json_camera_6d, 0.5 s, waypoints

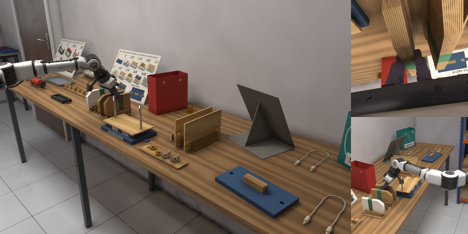R -295 -103 1466, 37 65 66, -71 -26 66, 20. Base. Camera 550, -1 -93 -37
{"arm": {"position": [-0.295, -0.103, 1.466], "rotation": [-0.601, 0.712, -0.363, -0.706, -0.260, 0.659], "gripper": 0.020}, "base": [0.000, 0.000, 0.000]}

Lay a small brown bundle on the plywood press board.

{"arm": {"position": [-0.256, -0.233, 1.391], "rotation": [-0.074, 0.907, -0.414, -0.887, 0.130, 0.443], "gripper": 0.000}, "base": [0.000, 0.000, 0.000]}
